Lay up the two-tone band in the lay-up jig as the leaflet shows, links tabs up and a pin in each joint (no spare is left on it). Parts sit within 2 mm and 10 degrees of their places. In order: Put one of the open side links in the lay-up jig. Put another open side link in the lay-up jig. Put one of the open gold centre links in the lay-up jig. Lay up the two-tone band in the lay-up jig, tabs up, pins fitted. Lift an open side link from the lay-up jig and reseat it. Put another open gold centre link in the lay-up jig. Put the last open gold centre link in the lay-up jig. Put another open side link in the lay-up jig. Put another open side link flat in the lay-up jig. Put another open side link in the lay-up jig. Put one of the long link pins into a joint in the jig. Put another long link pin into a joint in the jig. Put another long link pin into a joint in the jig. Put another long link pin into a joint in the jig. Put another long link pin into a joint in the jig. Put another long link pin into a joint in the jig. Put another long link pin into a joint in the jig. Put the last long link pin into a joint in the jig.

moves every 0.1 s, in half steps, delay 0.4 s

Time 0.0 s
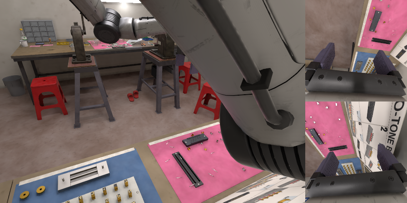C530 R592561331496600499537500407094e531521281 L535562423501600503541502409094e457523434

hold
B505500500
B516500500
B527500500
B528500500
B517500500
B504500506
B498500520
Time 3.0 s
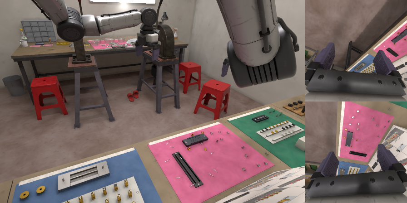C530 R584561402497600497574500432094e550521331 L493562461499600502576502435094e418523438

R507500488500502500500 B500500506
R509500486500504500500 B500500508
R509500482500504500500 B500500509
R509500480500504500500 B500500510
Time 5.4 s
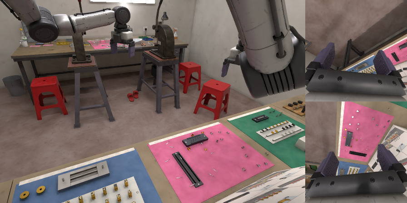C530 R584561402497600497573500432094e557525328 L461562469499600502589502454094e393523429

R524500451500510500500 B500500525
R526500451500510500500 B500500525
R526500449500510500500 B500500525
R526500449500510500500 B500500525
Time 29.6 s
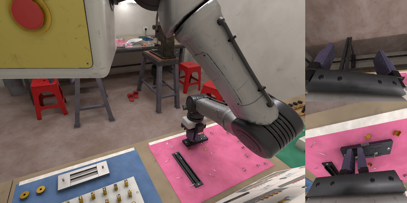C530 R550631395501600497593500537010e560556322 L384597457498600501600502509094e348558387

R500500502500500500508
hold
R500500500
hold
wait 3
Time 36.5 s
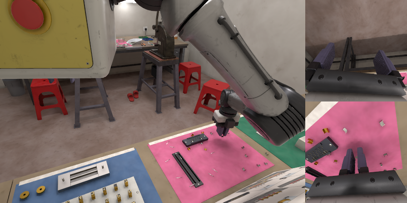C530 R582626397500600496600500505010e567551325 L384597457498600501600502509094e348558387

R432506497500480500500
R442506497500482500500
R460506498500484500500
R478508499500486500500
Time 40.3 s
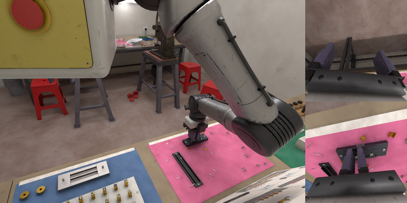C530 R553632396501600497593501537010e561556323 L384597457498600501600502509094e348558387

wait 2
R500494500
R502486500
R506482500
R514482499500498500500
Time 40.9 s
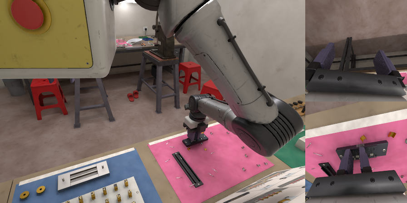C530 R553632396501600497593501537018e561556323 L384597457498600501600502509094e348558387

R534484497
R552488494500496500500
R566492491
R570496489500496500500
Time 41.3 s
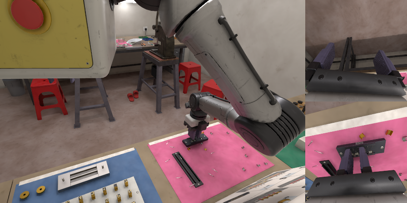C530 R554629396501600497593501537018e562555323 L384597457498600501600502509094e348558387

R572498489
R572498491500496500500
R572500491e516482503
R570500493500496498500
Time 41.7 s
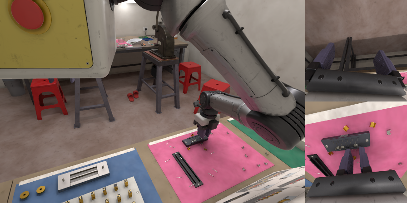C530 R565626395501600497592501540018e567549322 L384597457498600501600502509094e348558387

R570502491
R572504491500496500500
R572506489500496500500
R570506491
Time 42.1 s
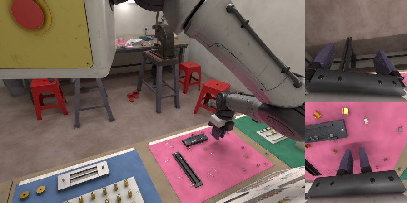C530 R581626393501600497591501542018e572544322 L384597457498600501600502509094e348558387

R564510491500498500500
R554512494500496500500
R532514497
R514514497500498498500
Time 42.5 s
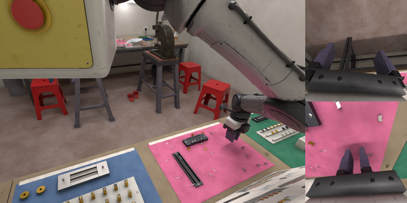C530 R596627391501600497589501545018e575541324 L384597457498600501600502509094e348558387

R502514500
R500512500
R500508500
R500506500
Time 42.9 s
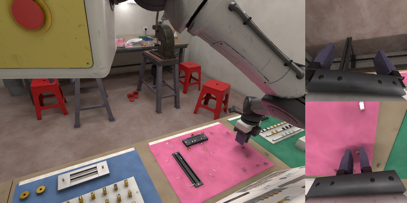C530 R605630390501600496589501546018e576541328 L384597457498600501600502509094e348558387

hold
hold
hold
R500504500
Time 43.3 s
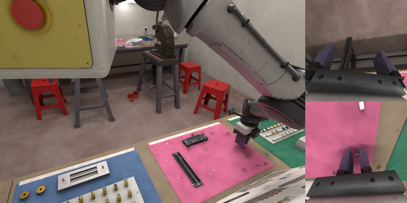C530 R606632390502600497588500547018e575542329 L384597457498600501600502509094e348558387

R500510500
R500512500
R502510500
R502508500
hold
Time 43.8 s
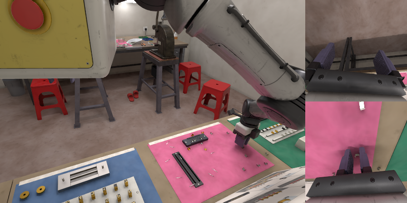C530 R606633390502600497588500547018e575543329 L384597457498600501600502509094e348558387

R498502500
R498500500500498500497
hold
hold
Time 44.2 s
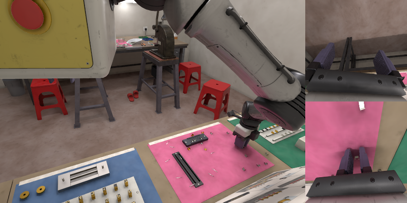C530 R606635390502600497588500547018e574544330 L384597457498600501600502509094e348558387

hold
hold
R502500500500500500497
hold
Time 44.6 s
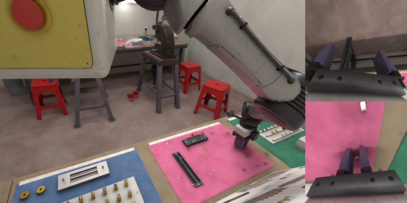C530 R606635390502600497588500547018e574544330 L384597457498600501600502509094e348558387

R500500500500500500497
hold
hold
hold
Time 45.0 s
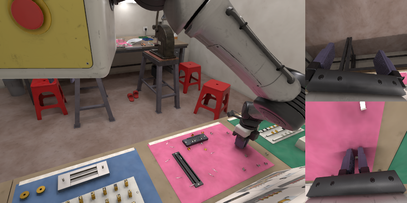C530 R606635390502600497588500547012e574544330 L384597457498600501600502509094e348558387

hold
R500494500
R500486500
R498480500500502500500
R494478500
R476476503500504500500
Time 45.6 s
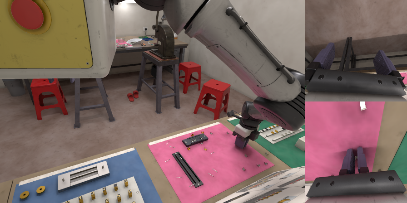C530 R606635390502600497588500547010e574544330 L384597457498600501600502509094e348558387

R456474508
R440480511500504502500
R434488511
R430494511500504500500
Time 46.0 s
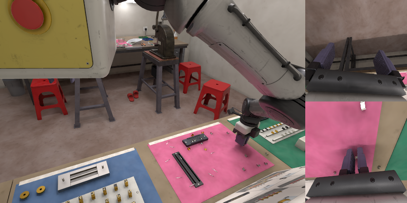C530 R605631390502600497589500546010e575542328 L384597457498600501600502509094e348558387

R430494509e483516487
R432496509500504500500
R430498511
R431500513500502502500
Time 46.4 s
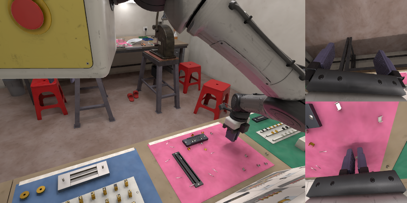C530 R592627392501600497590500544010e575541325 L384597457498600501600502509094e348558387

R430500511500504502500
R432502509500504500500
R432504509500504500500
R438506511
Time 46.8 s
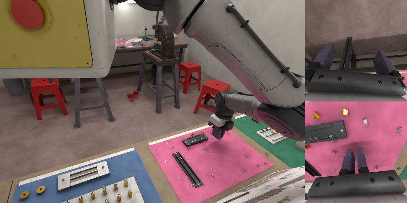C530 R577626394502600497591500542010e572544322 L384597457498600501600502509094e348557387

R446506510500502500500
R464506508500502500500
R480508505500504502500
R492510500
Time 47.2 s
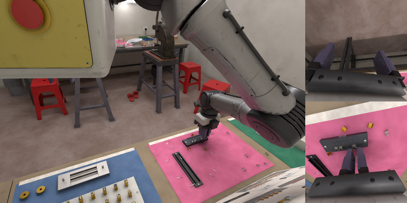C530 R562627396501600497592500539010e568549323 L384597457498600501600502509094e348557387

R498508500500500500500
R500506502
R500504502
hold
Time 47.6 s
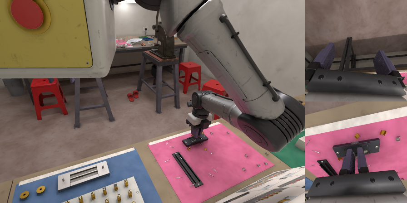C530 R556628397501600496593501537010e564553324 L384597457498600501600502509094e348557387

hold
R502504498
R502506498
R500506498
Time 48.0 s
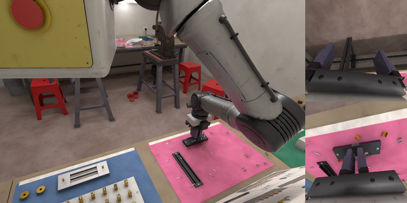C530 R555629398501600497593500537010e563554324 L384597457498600501600502509094e348557387

R498506500
R500506502
R500504500
R500502500
R500502500
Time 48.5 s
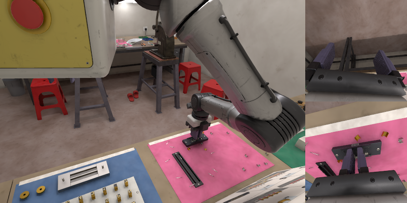C530 R556630397501600496593500537010e563554324 L384597457498600501600502509094e348557387

R500502500
hold
hold
hold
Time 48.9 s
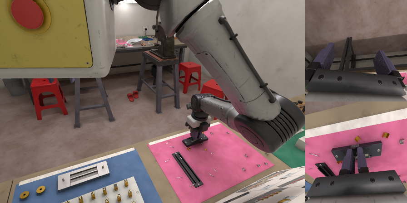C530 R556631397501600496593500537010e563555324 L384597457498600501600502509094e348557387

hold
hold
hold
R500500500500500500508
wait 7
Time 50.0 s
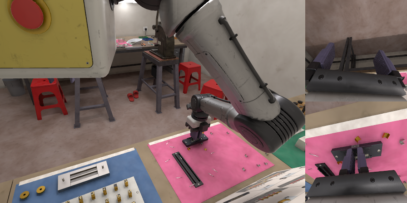C530 R556632397501600497593500537013e563555325 L384597457498600501600502509094e348557387

R500494500
R500486500500502500500
R500484500500512500500
R502486502500522500500
R510488506500530500500
R521486511500536500500
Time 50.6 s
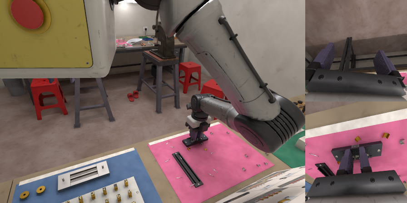C530 R555631397501600497593500537018e563554324 L384597457498600501600502509094e348557387

R529488515500538500500
R533492517500538500500e484518509
R533496517500538500500
R533498519500538500500
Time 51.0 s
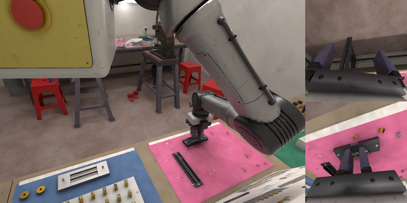C530 R556628398500600496597500524018e562555323 L384597457498600501600502509094e348557387

R535500518500538500500
R535500518500538500500
R533500519500536498500
R533502519500536498500
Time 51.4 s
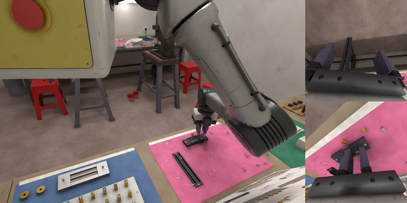C530 R562626400499600496600501495018e559558324 L384597457498600501600502509094e348558387

R533504519500538500500
R533504519500538500500
R535506518500538500500
R533508517500538500500
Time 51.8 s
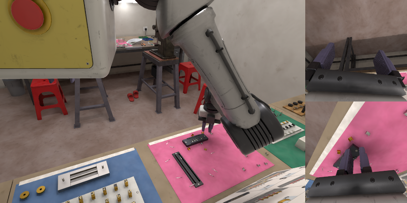C530 R569626404498600497595500468018e557561328 L384597457498600501600502509094e348558387

R527512515500538500500
R521516511500536500500
R512514505500532498500
R504510502500528498500
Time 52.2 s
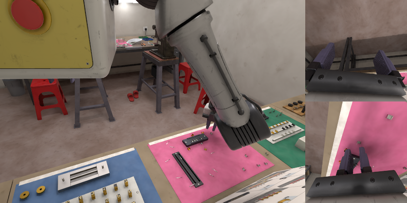C530 R575627408497600497582501443018e555564334 L384597457498600501600502509094e348558387

R500510500500516500500
R500510500
R502506502
R500506500
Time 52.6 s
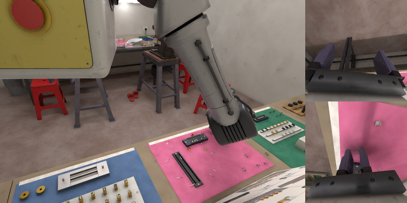C530 R579630410497600498564500423018e552566339 L384597457498600501600502509094e348558387

hold
hold
hold
R500504500
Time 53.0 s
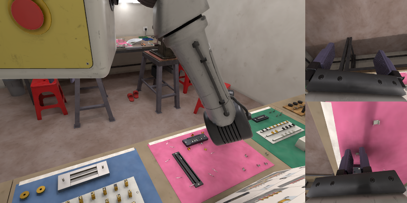C530 R579632411496600498558501418018e550567340 L384597457498600501600502509094e348558387

R500510500
R500512500
R500510500
R500506500
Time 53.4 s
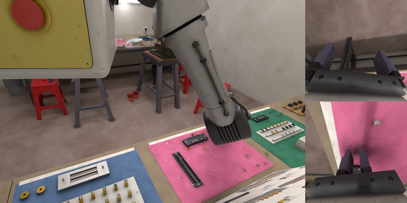C530 R579632410497600498558501419018e550567340 L384597457498600501600502509094e348558387

R500504500
hold
hold
R500500500500500500497
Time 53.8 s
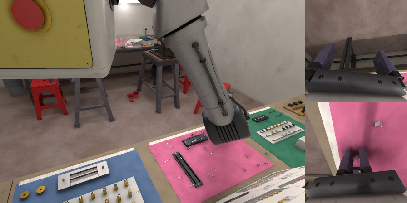C530 R579635410497600498558501419018e550568340 L384597457498600501600502509094e348558387

hold
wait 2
R500500500500500500497
hold
R500500500500500500497
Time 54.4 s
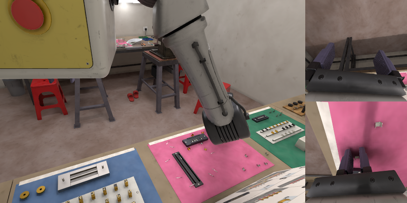C530 R579635410497600498558500419018e550568341 L384597457498600501600502509094e348558387

hold
hold
hold
hold
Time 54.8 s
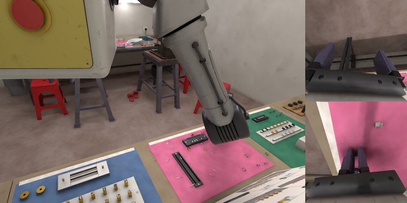C530 R579635411497600498558501419012e550568341 L384597457498600501600502509094e348558387

hold
R500494500
R500486500500498500500
R500484498500490500500
R500486498500478500500
R496482498500470500500
R492476496500464500500
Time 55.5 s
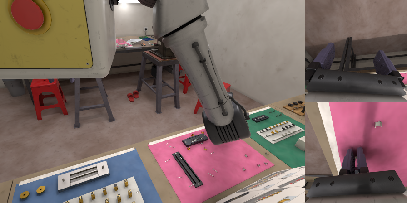C530 R579634411497600498558501419010e550568341 L384597457498600501600502509094e348558387

R484478491500462500500
R475484485500462500500
R469490483500462500500
R469492483500462500500
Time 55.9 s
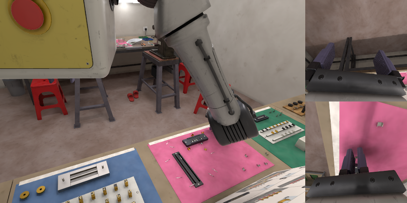C530 R579630410497600498571501430010e552566339 L384597457498600501600502509094e348558387

R469494485500462500500
R469496485500462502500
R467498483500462502500
R469498483500464500500
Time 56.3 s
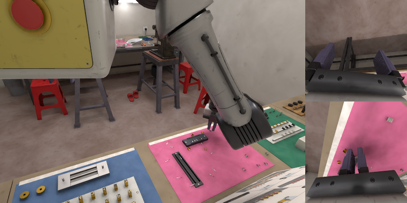C530 R574627407498600497588500453010e556563333 L384597457498600501600502509094e348558387

R469498483500464500500
R469500483500462500500
R469502483500462500500
R471502485500462500500
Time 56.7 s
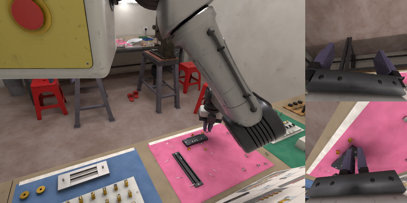C530 R568626404499600497598501480010e558560329 L384597457498600501600502509094e348558387

R471504485500462500500
R475508487500464500500
R486508491500466500500
R494506496498472500500
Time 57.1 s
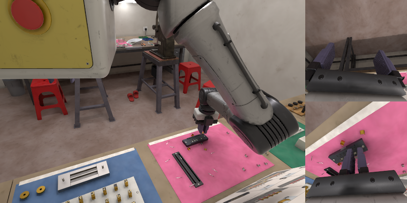C530 R562626401500600496600500508010e561557325 L384597457498600501600502509094e348558387

R498508498
R500508500500496502500
R498508500
R500504500
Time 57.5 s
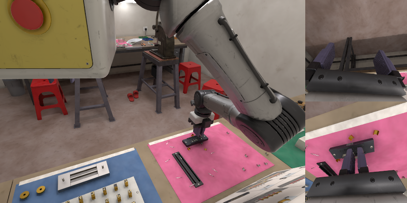C530 R558628399501600497594500533010e564554324 L384597457498600501600502509094e348558387

hold
R500502500
hold
R500500500
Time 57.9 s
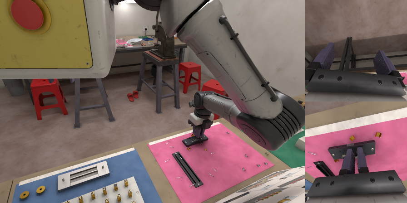C530 R558629399501600496593501537010e564554325 L384597457498600501600502509094e348558387

hold
R500502500
R500506500
R500506500
R500506500
R500506500
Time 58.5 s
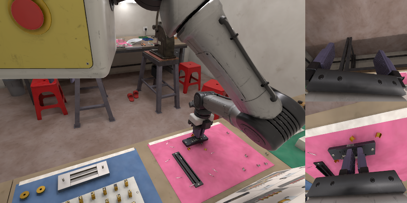C530 R558629399501600496593501537010e564554325 L384597457498600501600502509094e348558387

hold
R500502502
hold
R500502500
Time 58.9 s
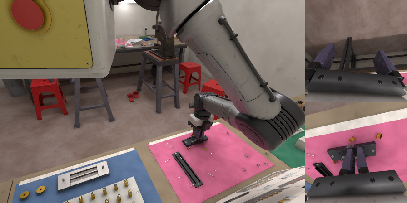C530 R558631399501600496593501537010e564554326 L384597457498600501600502509094e348558387

hold
hold
hold
hold
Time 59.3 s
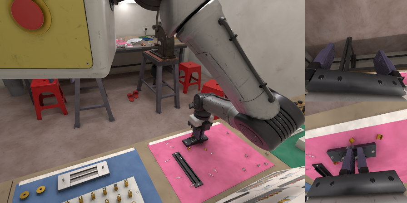C530 R558631399501600496593501537010e563555326 L384597457498600501600502509094e348558387

hold
hold
R500500500500500498508
hold
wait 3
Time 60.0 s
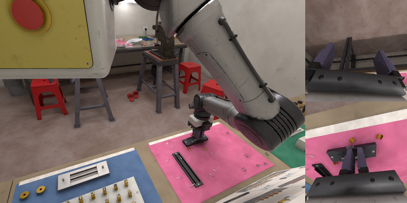C530 R558632399501600496593501537010e563555326 L384597457498600501600502509094e348558387

hold
hold
hold
R500492500
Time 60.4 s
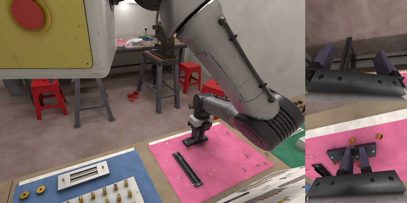C530 R558632399501600496593500537018e563555326 L384597457498600501600502509094e348558387

R500486500
R502482502500506500500
R504480506500514500500
R513482521500518502500
R524486537500518500500
R530494549500518500500
R532504551500520500500
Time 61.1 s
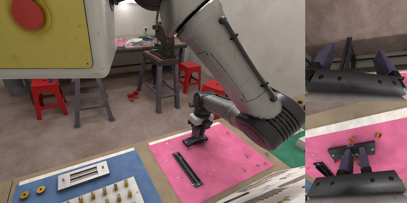C530 R559629399502600496593500536018e564554325 L384597457498600501600502509094e348558387

R530514545500520500500
R522520535500520500500
R513518521500518500500
R504516508500516500500
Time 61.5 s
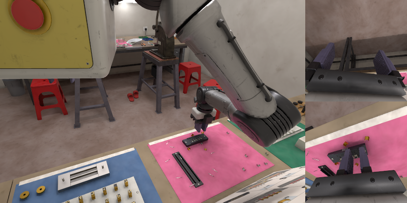C530 R563626406501600496597500523018e564555330 L384597457498600501600502509094e348558387

R502514500
R500510500
R500508502
hold
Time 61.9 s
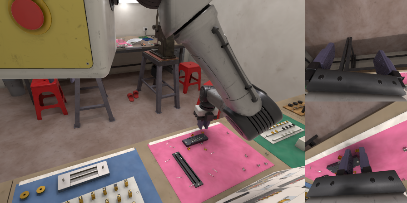C530 R567630413500600496600501508018e561559338 L384597457498600501600502509094e348558387

hold
R500500498
hold
hold
